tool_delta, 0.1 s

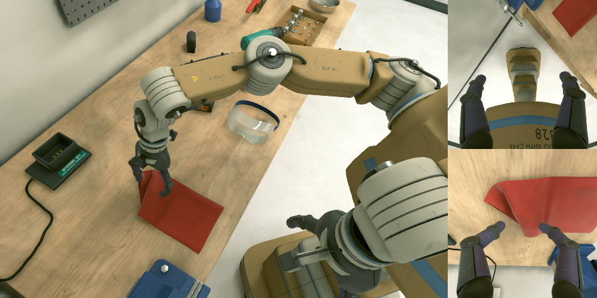R -135 651 323, -14 97 -20, 85 1 -53, 59, tips 0 -39 146, 0 37 147. L 173 432 84, 0 100 0, -27 0 96, 126, tips 0 75 146, 0 -74 147. Camera 709, 7 82 56, 100 -9 0

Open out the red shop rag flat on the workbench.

R505501519500499504501t500500500i500500500 L500500500500500500500
